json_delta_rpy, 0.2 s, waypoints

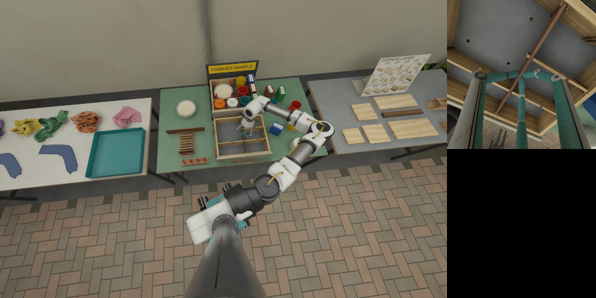R 432 -393 74, -2 6 -100, -34 -94 -5, 8, tips 0 -14 198, 7 5 198, -7 5 198. Base. Camera 45 -37 1081, 32 -15 -93, -44 -90 -1

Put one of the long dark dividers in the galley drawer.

{"arm": {"position": {"x": 11.7, "y": 21.0, "z": 30.7}, "rotation": {"roll": -0.6, "pitch": 0.3, "yaw": -7.9}, "grip": 0.11, "thumb": {"thumb_x": 0.0, "thumb_y": -4.7, "thumb_z": 0.5}, "index": {"index_x": 7.3, "index_y": 2.7, "index_z": 0.5}, "middle": {"middle_x": -7.8, "middle_y": 2.8, "middle_z": 0.6}}, "base": {"forward": 0.1, "left": -0.2, "turn_left": 0.0}}
